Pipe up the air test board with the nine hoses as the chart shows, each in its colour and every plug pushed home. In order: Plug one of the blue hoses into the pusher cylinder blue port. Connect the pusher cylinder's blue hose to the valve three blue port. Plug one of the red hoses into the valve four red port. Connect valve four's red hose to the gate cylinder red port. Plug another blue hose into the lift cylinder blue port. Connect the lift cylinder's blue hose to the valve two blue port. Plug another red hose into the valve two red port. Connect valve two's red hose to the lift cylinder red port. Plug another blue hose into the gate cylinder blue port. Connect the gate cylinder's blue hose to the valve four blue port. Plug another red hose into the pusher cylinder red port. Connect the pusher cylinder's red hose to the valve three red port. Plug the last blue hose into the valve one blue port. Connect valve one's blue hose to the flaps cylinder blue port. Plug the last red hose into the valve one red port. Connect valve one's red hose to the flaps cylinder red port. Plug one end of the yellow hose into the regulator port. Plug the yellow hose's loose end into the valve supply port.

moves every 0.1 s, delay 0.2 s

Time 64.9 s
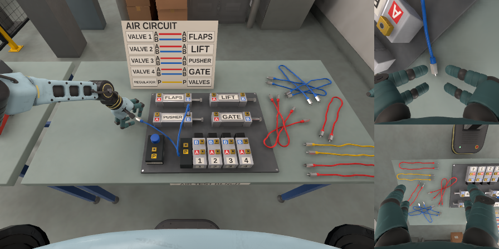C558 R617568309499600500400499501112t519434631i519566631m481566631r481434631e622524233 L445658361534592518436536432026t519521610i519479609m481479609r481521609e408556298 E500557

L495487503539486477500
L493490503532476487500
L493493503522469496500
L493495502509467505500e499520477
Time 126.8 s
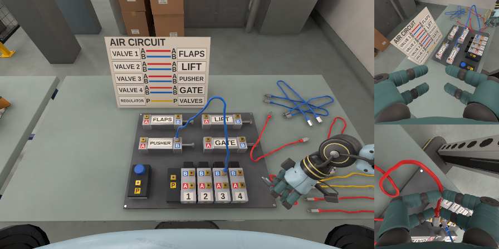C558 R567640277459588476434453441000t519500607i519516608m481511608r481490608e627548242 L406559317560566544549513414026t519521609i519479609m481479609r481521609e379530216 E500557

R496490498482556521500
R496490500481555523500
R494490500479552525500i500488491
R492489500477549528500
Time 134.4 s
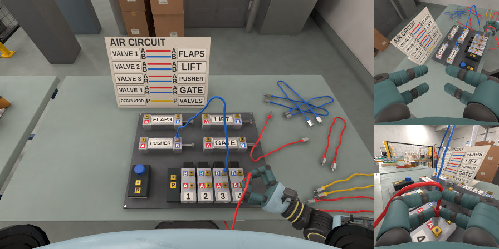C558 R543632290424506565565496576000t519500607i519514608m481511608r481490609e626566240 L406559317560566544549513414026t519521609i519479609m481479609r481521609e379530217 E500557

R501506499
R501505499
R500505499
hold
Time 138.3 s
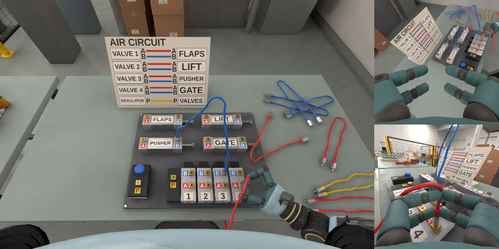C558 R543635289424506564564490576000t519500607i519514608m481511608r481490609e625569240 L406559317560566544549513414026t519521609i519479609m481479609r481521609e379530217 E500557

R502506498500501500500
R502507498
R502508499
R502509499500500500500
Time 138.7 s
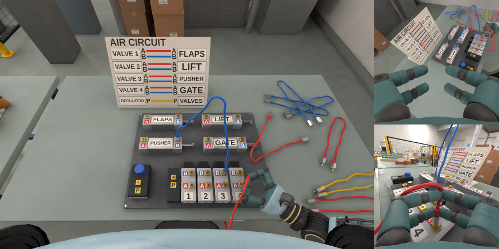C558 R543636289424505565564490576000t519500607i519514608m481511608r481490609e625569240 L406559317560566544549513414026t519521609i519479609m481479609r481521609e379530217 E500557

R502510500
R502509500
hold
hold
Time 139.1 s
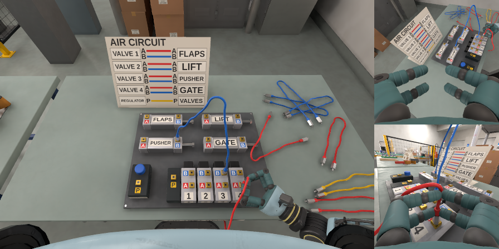C558 R543638289424505565564489576000t519500607i519515608m481511608r481490608e624571240 L406559317560566544549513414026t519521609i519479609m481479609r481521609e379530217 E500557

hold
R501506500
hold
hold
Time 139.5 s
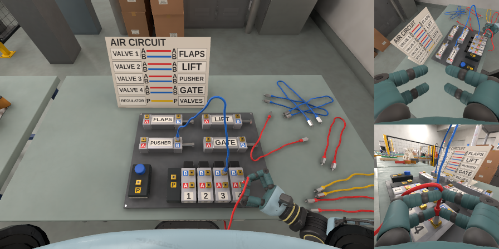C557 R543638289424506565564489576000t519500607i519515608m481511608r481491608e625571241 L406559317560566544549513414026t519521609i519479609m481479609r481521609e379530217 E500557

hold
hold
hold
hold
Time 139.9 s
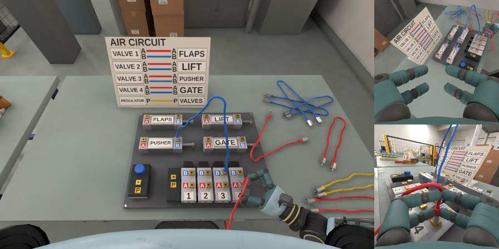C557 R543638289424506565564489576000t519500607i519515608m481511608r481491608e624571241 L406559317560566545549513414026t519521609i519479609m481479609r481521609e379530217 E500557

hold
R501503499
R501501499500500501500t500501497i500491494m500491493r500509493
Rt500489501i500499498m500501498r500498498
R502500498t500482502i500506501m500509501r500490501
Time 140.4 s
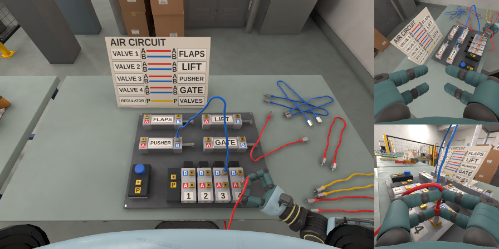C558 R543638289424506565564489576000t519500607i519515608m481511608r481491608e625570240 L406559317560566544549513414026t519521609i519479609m481479609r481521609e379530217 E500557

R509493492t500481502i500508502m500510501r500488501
R518485484t500485501m500509501r500489501
R528480476t500493500m500504500r500495500
R533478471t500496500m500501500r500499500
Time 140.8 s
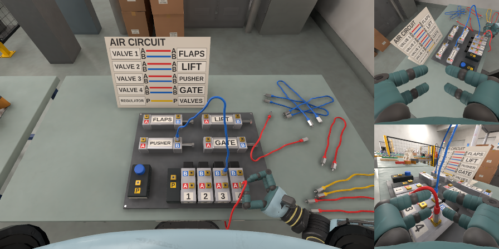C558 R545637287424506565564490576021t519482609i519519608m481519609r481481609e625569240 L406559317560566544549513414026t519521609i519479609m481479609r481521609e379530216 E500557

R537479467
R540482463t500500499
R540488464t500501500
R537492469t500502500
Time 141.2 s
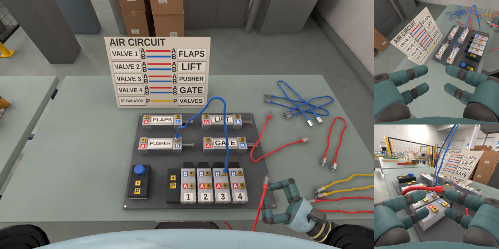C558 R556630277424506565564490576029t519476609i519521609m481521609r481479609e627558237 L406559317560566544549513414026t519521609i519479609m481479609r481521609e379530216 E500557

R526495480t500502500
R514498490
hold
hold
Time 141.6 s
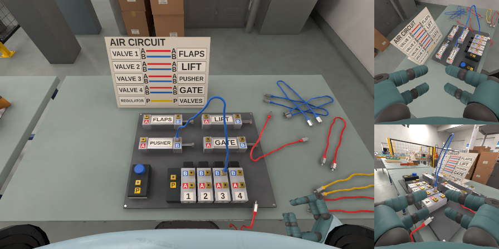C558 R567627268424506565564490576027t519478609i519521609m481521609r481479609e628550235 L406559317560566544549513414026t519521609i519479609m481479609r481521609e378530217 E500557

hold
hold
hold
hold
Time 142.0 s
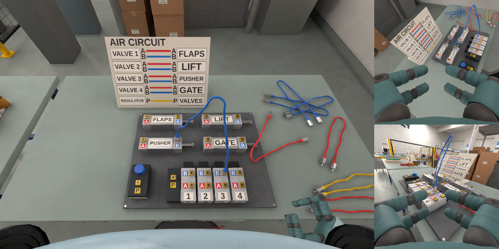C558 R568627268424505565564490576026t519479609i519521609m481521609r481479609e628550235 L406559317560566544549513414026t519521609i519479609m481479609r481521609e379530217 E500557

R499501500
hold
hold
hold
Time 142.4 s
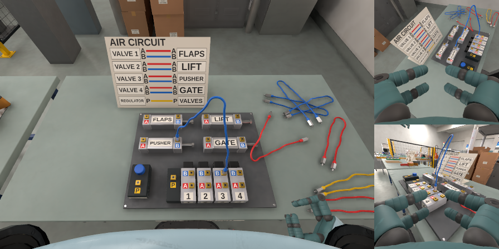C558 R568627268424505565564490576026t519479609i519521609m481521609r481479609e628550235 L406559317560566544549513414026t519521609i519479609m481479609r481521609e378530217 E500557

hold
B498500500
B492500500
B482501500
B471502500
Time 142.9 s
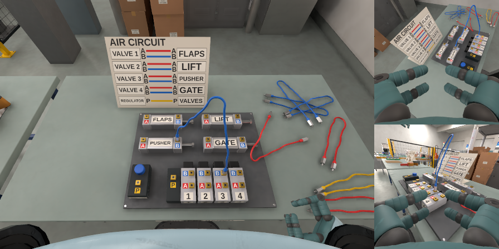C558 R568627268424505565564490576026t519479609i519521609m481521609r481479609e628550235 L406559317560566544549513414026t519521609i519479609m481479609r481521609e378530216 E500557

B461502499
R500499495 B453502499
B446502499
B441502499
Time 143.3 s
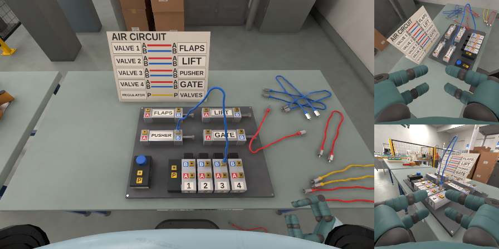C558 R568627267424505565564490576026t519479609i519521609m481521609r481479609e628550234 L406559316560566544549513414026t519521609i519479609m481479609r481521609e379530214 E500557

B438503499
B437503499
B437503499
B440503500
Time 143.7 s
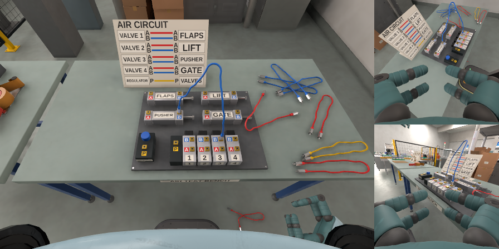C558 R568627267424505565564490576026t519479609i519521609m481521609r481479609e627550235 L406559317560566544549513414026t519521609i519479609m481479609r481521609e378530216 E500557

B444503500
B450502499
B458501499
B467501500
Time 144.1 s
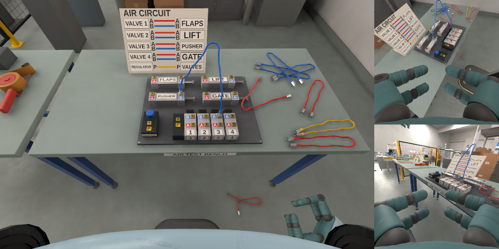C557 R568627268424505565564490576026t519479609i519521609m481521609r481479609e628550236 L406559317560566545549514414026t519521609i519479609m481479609r481521609e379530218 E500557

B477501500
B488501500
hold
hold
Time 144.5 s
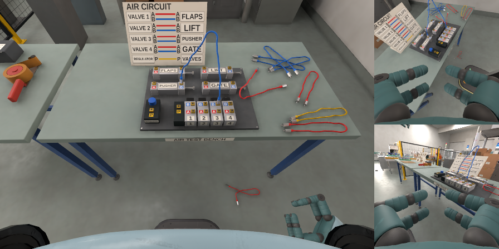C557 R568627268424505565564490576026t519479609i519521609m481521609r481479609e628550237 L406559317560566545549514414026t519521609i519479609m481479609r481521609e378530218 E500557

hold
hold
hold
hold
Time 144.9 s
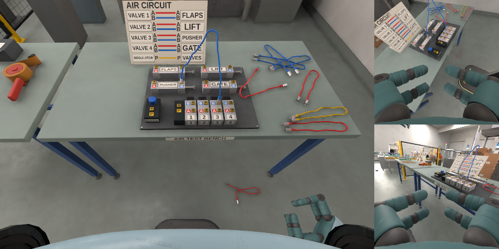C558 R568627267424505565564490576026t519479609i519521609m481521609r481479609e628550235 L406559317560566544549513414026t519521609i519479609m481479609r481521609e379530216 E500557

hold
hold
hold
hold
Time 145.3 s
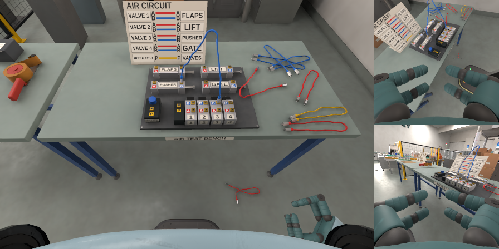C558 R568627268424505565564490576026t519479609i519521609m481521609r481479609e628550236 L406559317560566544549513414026t519521609i519479609m481479609r481521609e379530217 E500557

hold
Re500500496 Le500500500
hold
R502504504498500498500
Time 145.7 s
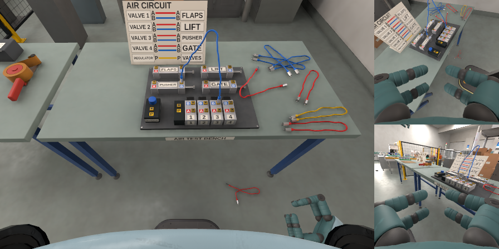C558 R568627268424505565564490576026t519479609i519521609m481521609r481479609e628550235 L406559317560566544549513414026t519521609i519479609m481479609r481521609e378530217 E500557

R505509509494501494500
R511520521486503488500
R518532532475506482500e499480492
R523540540466510479500
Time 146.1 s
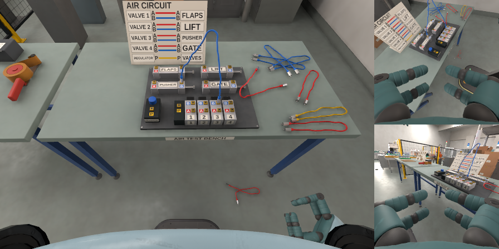C558 R568629269424508565564490576026t519479609i519521609m481521609r481479609e628550234 L406559317560566544549513414026t519521609i519479609m481479609r481521609e378530217 E500557

R526543542460516478500
R528543542457521480500
R528542540456524482500
R526537534460523485500e502516503
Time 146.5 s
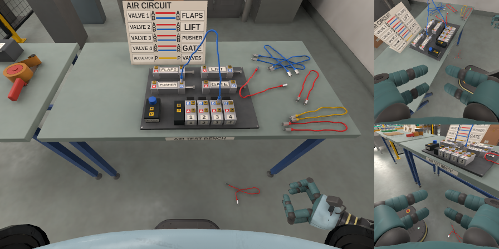C558 R575642282436546562571502571026t519479609i519521609m481521609r481479609e627544233 L406559317560566544549513414026t519521609i519479609m481479609r481521609e378530217 E500557

R522532528465521487500e501522508
R521527525470518488500
R525529528471519486500
R528535533468521482500
